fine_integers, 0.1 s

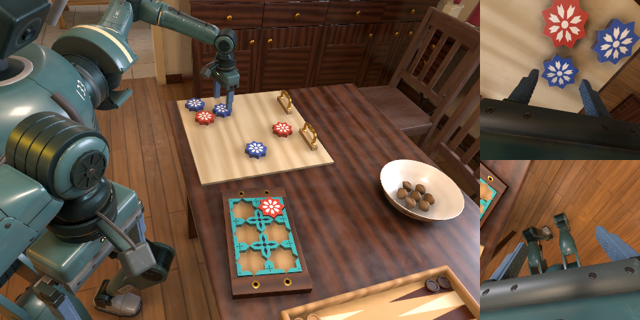R 310 -202 290, 0 0 -100, -18 -98 0, 110. L 242 576 61, 0 0 -100, -75 67 0, 67. Base. Camera 495 -372 701, -13 72 -68, 97 25 8
31009,-20153,28962,-31269,2843,-25,11000,24193,57610,6063,12821,-28659,-24,6736,0,0,0

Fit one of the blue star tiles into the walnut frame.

31017,-20138,28977,-31267,2844,-25,11000,24232,57580,4864,12819,-28660,-25,7236,-6,4,0
